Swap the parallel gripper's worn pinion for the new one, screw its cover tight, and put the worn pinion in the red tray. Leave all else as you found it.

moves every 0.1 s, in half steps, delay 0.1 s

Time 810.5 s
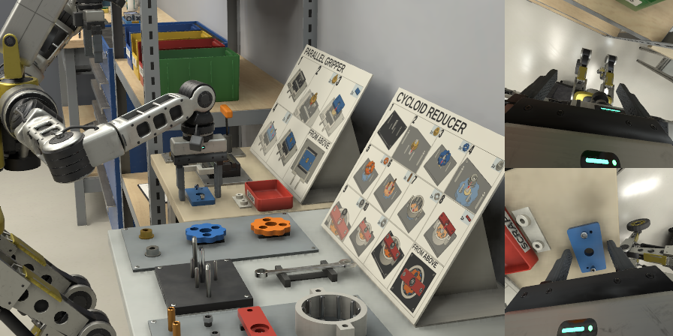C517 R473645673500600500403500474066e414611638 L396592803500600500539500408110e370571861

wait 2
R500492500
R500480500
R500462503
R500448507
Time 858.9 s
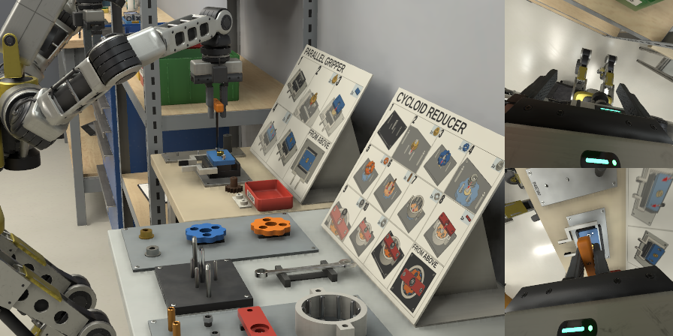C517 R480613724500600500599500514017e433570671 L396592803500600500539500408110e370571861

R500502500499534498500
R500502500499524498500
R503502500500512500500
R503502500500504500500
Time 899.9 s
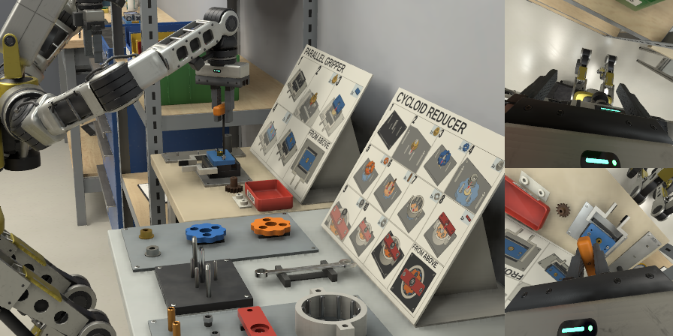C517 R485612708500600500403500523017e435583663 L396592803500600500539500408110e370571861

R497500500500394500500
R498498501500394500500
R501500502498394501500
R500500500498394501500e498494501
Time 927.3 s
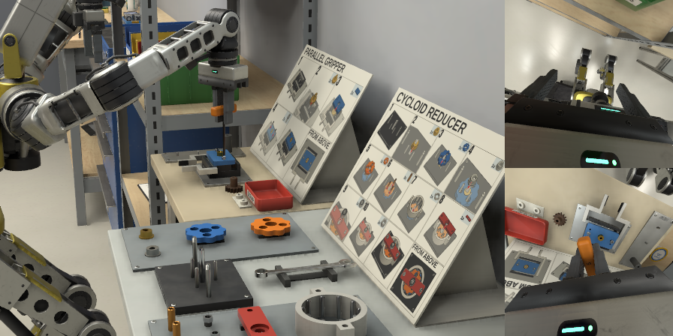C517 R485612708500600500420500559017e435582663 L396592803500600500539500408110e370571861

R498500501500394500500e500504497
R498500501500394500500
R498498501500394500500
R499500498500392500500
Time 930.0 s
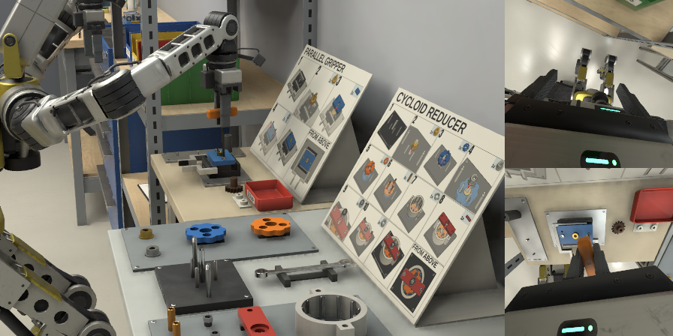C517 R484614708500600500543500410017e436586662 L396592803500600500539500408110e370571861

R500504500
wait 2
R500504500500510500500
R500504500500522500500
R500504500500542500500
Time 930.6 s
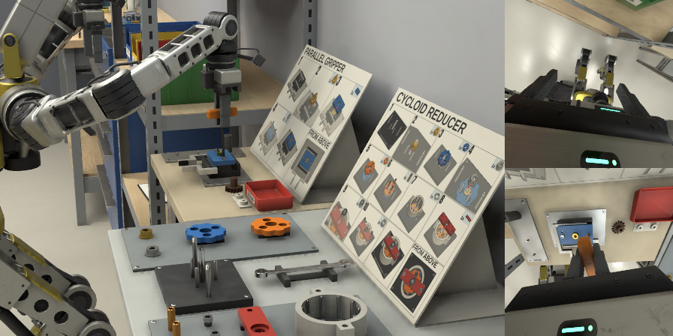C517 R484614708500600500538500408017e436586662 L396592803500600500539500408110e370571861

R498504501500562500500
R501504502500580500500
R503504500501594502500e496492501
R503504500501602502500
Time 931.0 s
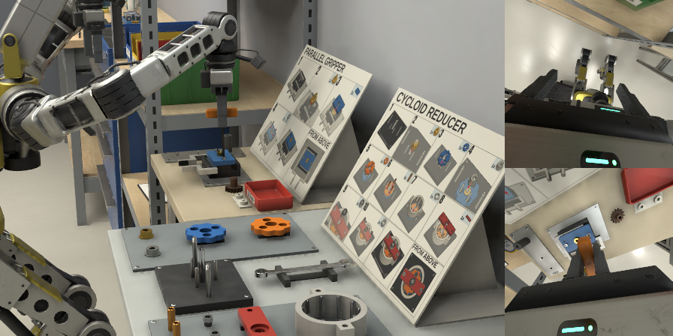C517 R484614708500600500488500401017e435585662 L396592803500600500539500408110e370571861

R501504502500602500500
R503504500500602500500
R502504499502602499500e492490496
R500504500500602497500
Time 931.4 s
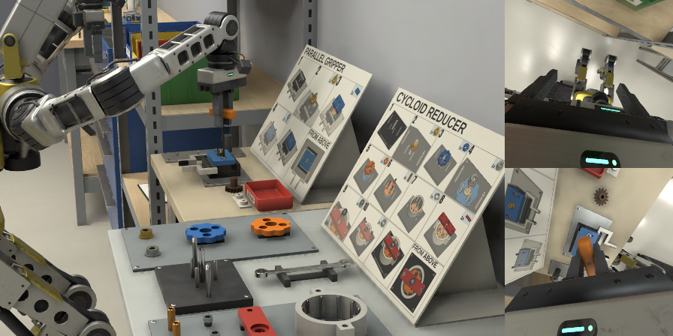C517 R485614708499600500422500437017e435583662 L396592803500600500539500408110e370571861

R501502502499602498500
R502502499500602500500
R502502499500602500500
R502502499500602500500e496492501
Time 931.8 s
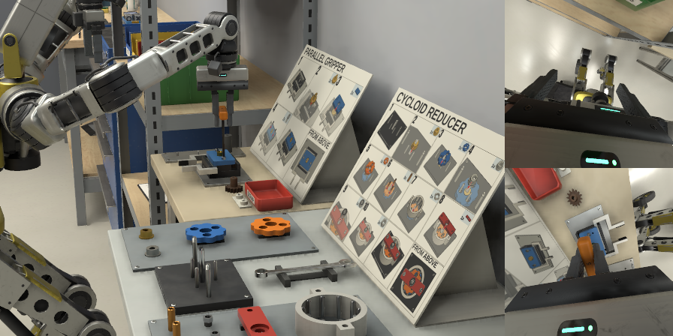C517 R485614708500600500400500510017e434582662 L396592803500600500539500408110e370571861

R502502499500600500500
R502502499500600500500
R502502499500598500500e496490501
R502502499500588500500
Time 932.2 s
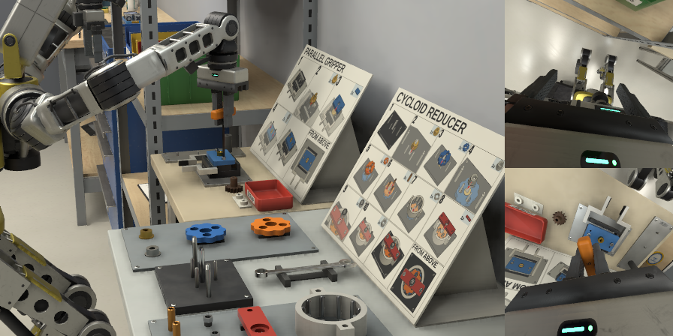C517 R485614708500600500428500570017e434581662 L396592803500600500539500408110e370571861

R502502499500572500500
R503502500498550501500
R500502500499530498500
R500502500499514498500
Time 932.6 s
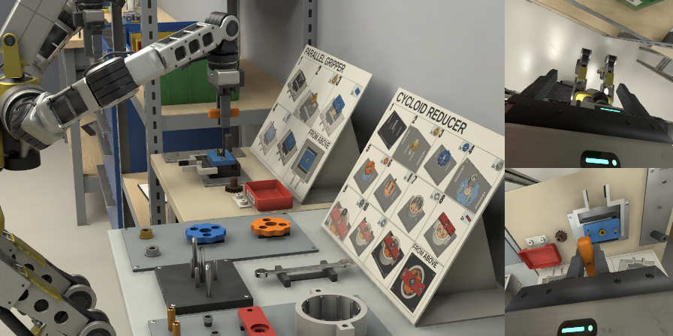C517 R485614707499600500475500597017e433580662 L396592803500600500539500408110e370571861

hold
hold
hold
R502502499500508500500
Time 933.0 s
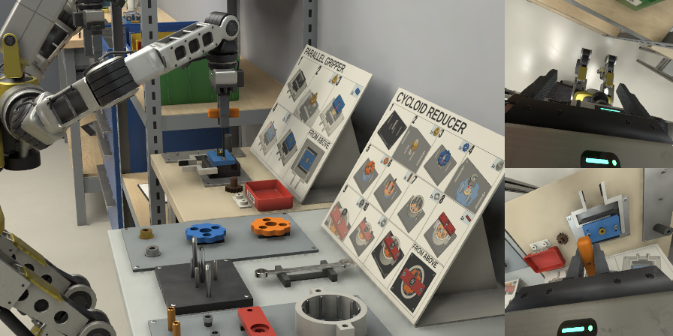C517 R485614708500600500482500598017e433580662 L396592803500600500539500408110e370571861

R502502499500518500500
R502502499500522500500
R502502499500522500500
hold
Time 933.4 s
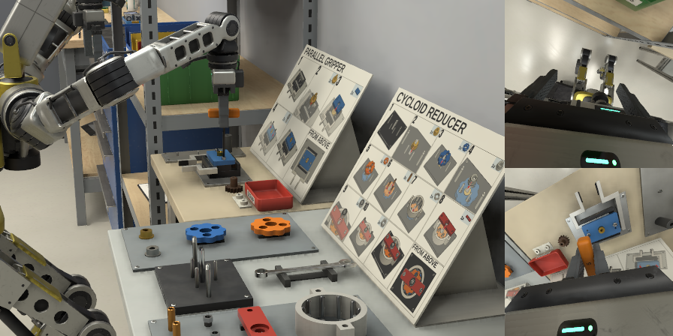C517 R485614707499600500495500600017e433579662 L396592803500600500539500408110e370571861

R500502500499504498500
hold
R500502500
R500502500500500500500
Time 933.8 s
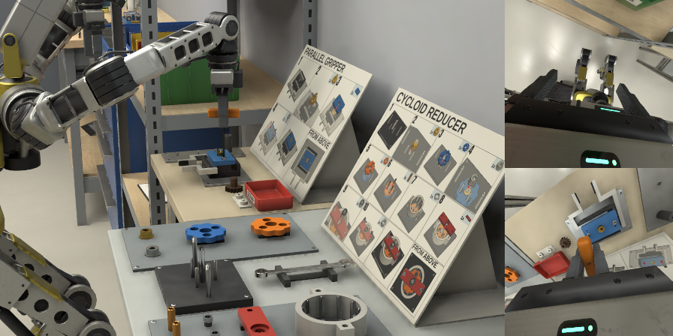C517 R485614707500600500499500600017e433579662 L396592803500600500539500408110e370571861

R500502500500508500500
R500502500500518500500
R500502500500522500500e496494501
R500502500500520500500
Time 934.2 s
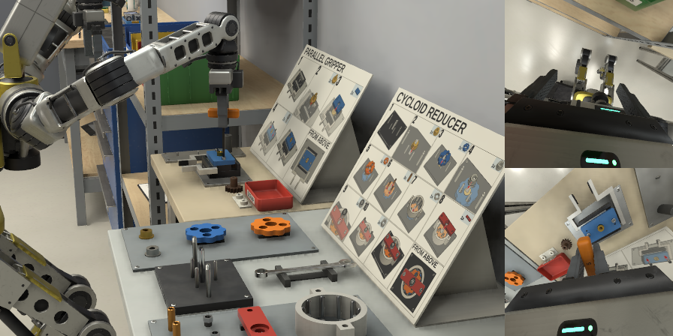C517 R485614707500600500511500599017e432579662 L396592803500600500539500408110e370571861

R500502500500512500500
hold
hold
R500502500500510500500
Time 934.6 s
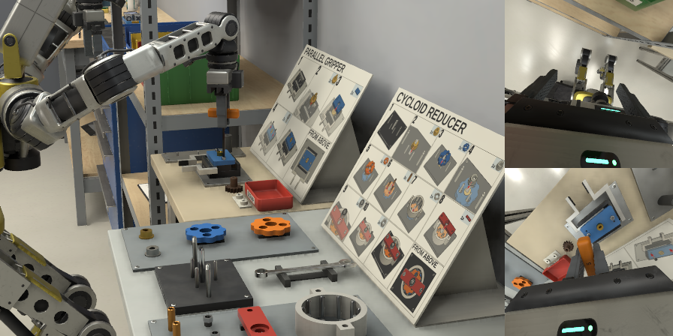C517 R485614707500600500516500599017e432578662 L396592803500600500539500408110e370571861

R500502500500518500500
R500502500500522500500
R500502500500520500500
R500502500500512500500
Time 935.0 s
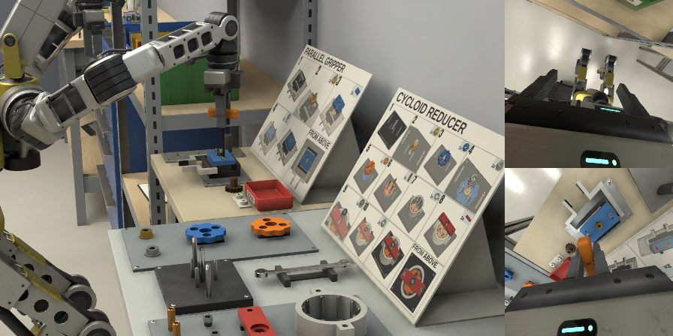C517 R485614707500600500530500595017e432578662 L396592803500600500539500408110e370571861

hold
hold
R500502500500510500500
R500502500500518500500
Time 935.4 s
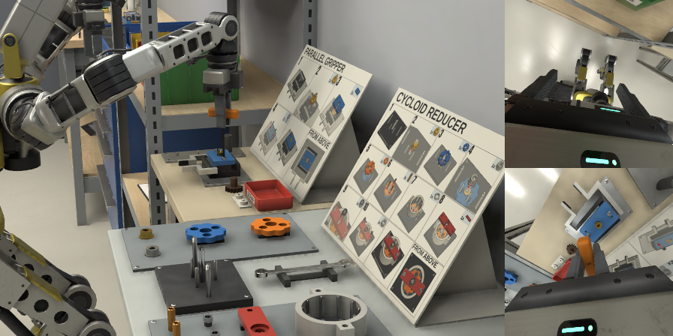C517 R485614707500600500536500593017e432578662 L396592803500600500539500408110e370571861

R500502500500522500500
R500502500500520500500
R500502500500512500500
hold
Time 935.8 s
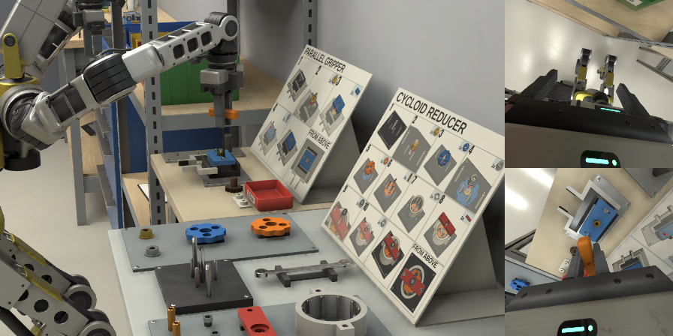C517 R485614707500600500549500587017e432578662 L396592803500600500539500408110e370571861

hold
R500502500500508500500
R500502500500518500500
R500502500500522500500
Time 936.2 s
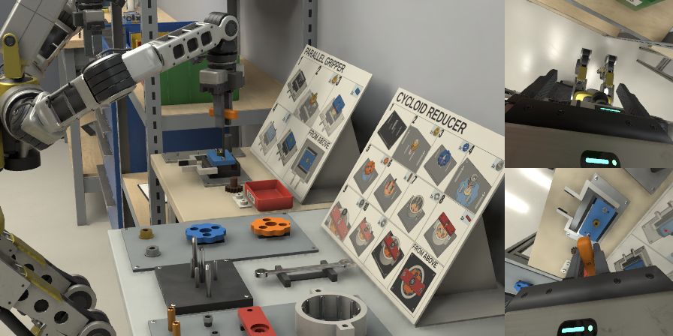C517 R485614707500600500555500584017e432578662 L396592803500600500539500408110e370571861

R500502500500522500500
hold
R500502500500504500500
hold
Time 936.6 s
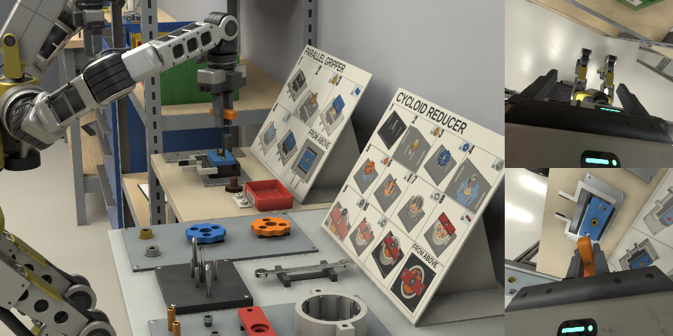C517 R485614707500600500563500577017e432578662 L396592803500600500539500408110e370571861

hold
R500502500500508500500e497492502
R500502500500518500500
R500502500500522500500
